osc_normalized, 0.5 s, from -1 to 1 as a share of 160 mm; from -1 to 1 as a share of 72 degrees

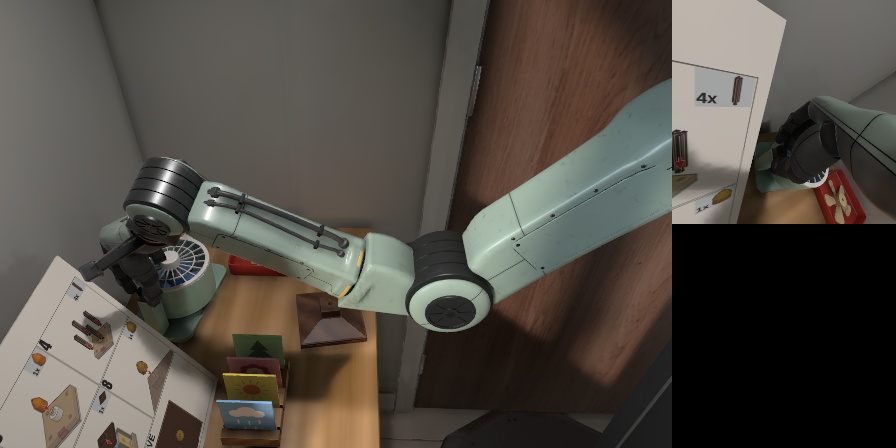R 778 -82 865, 1 1 -100, 73 -68 0, 27, tips 19 33 149, 31 78 150, 8 79 150, -13 49 75. Base. Camera 466 412 1426, 3 -76 -65, -100 -4 0

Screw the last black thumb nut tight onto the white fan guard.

[0.000, 0.000, 0.000, 0.000, 0.000, 0.076, 0.54, 0.000, 0.000, 0.000, 0.000, 0.000, 0.000, 0.000, 0.000, 0.000, 0.000, -0.005, 0.015, 0.000, 0.000, 0.000]
